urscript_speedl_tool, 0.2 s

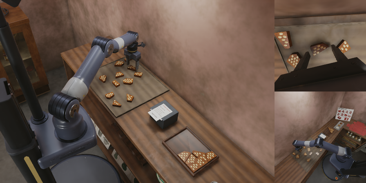R -34 1083 1382, 0 100 -1, 76 0 -65, 71. Base. Camera 1130, 0 69 72, 100 0 0

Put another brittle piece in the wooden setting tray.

speedl(in_tool([-0.004, -0.003, 0.011, 0.00, 0.00, 0.00]), a=5)
rq_move(91)
set_base([0.000, 0.000, 0.00])
